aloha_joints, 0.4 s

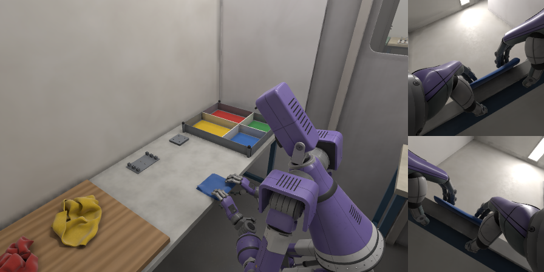R joints 21 28 -41 114 -112 -36 121, 453 -47 791, 90 26 -36, 35 10 93, 69, tips 14 5 124, 21 89 125, 4 89 125, -13 89 122. L joints 28 36 -50 115 -103 -45 118, 455 60 789, 90 -25 -36, -35 9 -93, 70, tips 15 -4 125, 21 -89 125, 4 -90 125, -12 -90 122. Torso joints 329. Base. Camera -76 853 1760, 52 -67 -52, -80 -60 -2
[0.482, 0.625, -0.875, 1.999, -1.800, -0.792, 2.055, 0.73, 0.015, -0.004, 0.125, 0.021, -0.089, 0.125, 0.004, -0.090, 0.125, -0.012, -0.090, 0.122, 0.363, 0.493, -0.712, 1.998, -1.950, -0.621, 2.108, 0.72, 0.014, 0.005, 0.124, 0.021, 0.089, 0.125, 0.004, 0.089, 0.125, -0.013, 0.089, 0.122, 0.329, 0.000, 0.000, 0.000]

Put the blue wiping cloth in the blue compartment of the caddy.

[0.484, 0.623, -0.871, 2.003, -1.789, -0.784, 2.043, 0.71, 0.015, -0.005, 0.125, 0.021, -0.086, 0.125, 0.004, -0.088, 0.125, -0.012, -0.088, 0.122, 0.367, 0.489, -0.707, 1.997, -1.941, -0.614, 2.102, 0.67, 0.015, 0.009, 0.124, 0.021, 0.085, 0.125, 0.004, 0.087, 0.125, -0.013, 0.087, 0.122, 0.329, 0.000, 0.000, 0.000]
